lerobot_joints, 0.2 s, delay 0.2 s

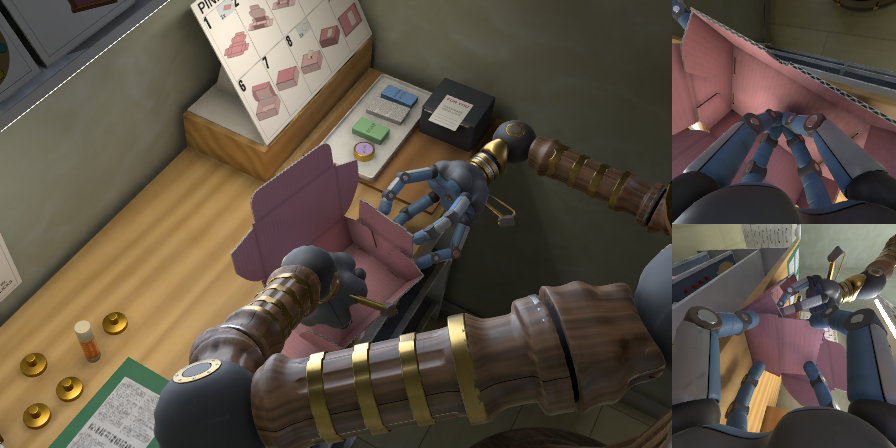R joints -41 -18 47 100 90 -77 -45, 510 -117 880, 29 93 -22, 72 -6 69, 101, tips 0 -60 179, 59 2 179, 0 60 179, -60 0 179. L joints 42 75 -129 106 62 -30 43, 559 35 824, 10 -48 -87, -81 48 -35, 0, tips 0 7 179, 9 -2 180, 1 -12 180, -9 -3 180. Torso joints 459. Base. Camera 171 737 1983, 32 -56 -77, -85 -53 4
{"right_j1.pos": -41.3, "right_j2.pos": -17.7, "right_j3.pos": 47.0, "right_j4.pos": 99.8, "right_j5.pos": 90.3, "right_j6.pos": -77.4, "right_j7.pos": -45.0, "right_grip.pos": 51, "right_thumb_x.pos": 0.0, "right_thumb_y.pos": -59.9, "right_thumb_z.pos": 178.8, "right_index_x.pos": 59.4, "right_index_y.pos": 1.6, "right_index_z.pos": 178.7, "right_middle_x.pos": 0.0, "right_middle_y.pos": 60.3, "right_middle_z.pos": 179.2, "right_ring_x.pos": -59.8, "right_ring_y.pos": -0.1, "right_ring_z.pos": 179.3, "left_j1.pos": 41.6, "left_j2.pos": 75.4, "left_j3.pos": -128.7, "left_j4.pos": 106.2, "left_j5.pos": 62.2, "left_j6.pos": -30.0, "left_j7.pos": 42.7, "left_grip.pos": 0, "left_thumb_x.pos": 0.0, "left_thumb_y.pos": 6.8, "left_thumb_z.pos": 178.9, "left_index_x.pos": 9.3, "left_index_y.pos": -2.2, "left_index_z.pos": 180.0, "left_middle_x.pos": 0.7, "left_middle_y.pos": -12.2, "left_middle_z.pos": 180.1, "left_ring_x.pos": -8.6, "left_ring_y.pos": -2.9, "left_ring_z.pos": 180.0, "t1.pos": 458.8, "forward.pos": 0.0, "left.pos": 0.0, "turn_left.pos": 0.0}

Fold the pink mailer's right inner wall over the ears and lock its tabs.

{"right_j1.pos": -41.7, "right_j2.pos": -17.4, "right_j3.pos": 45.2, "right_j4.pos": 101.4, "right_j5.pos": 87.6, "right_j6.pos": -74.5, "right_j7.pos": -42.2, "right_grip.pos": 51, "right_thumb_x.pos": 0.0, "right_thumb_y.pos": -59.5, "right_thumb_z.pos": 179.3, "right_index_x.pos": 56.6, "right_index_y.pos": 5.2, "right_index_z.pos": 177.8, "right_middle_x.pos": 0.0, "right_middle_y.pos": 60.3, "right_middle_z.pos": 179.5, "right_ring_x.pos": -59.8, "right_ring_y.pos": -0.3, "right_ring_z.pos": 179.5, "left_j1.pos": 41.4, "left_j2.pos": 75.2, "left_j3.pos": -129.0, "left_j4.pos": 105.9, "left_j5.pos": 62.4, "left_j6.pos": -30.0, "left_j7.pos": 42.6, "left_grip.pos": 0, "left_thumb_x.pos": 0.0, "left_thumb_y.pos": -17.0, "left_thumb_z.pos": 162.7, "left_index_x.pos": -26.5, "left_index_y.pos": -0.5, "left_index_z.pos": 152.8, "left_middle_x.pos": 0.4, "left_middle_y.pos": 23.8, "left_middle_z.pos": 153.4, "left_ring_x.pos": 27.3, "left_ring_y.pos": 0.0, "left_ring_z.pos": 152.8, "t1.pos": 458.5, "forward.pos": 0.0, "left.pos": -0.1, "turn_left.pos": 0.0}
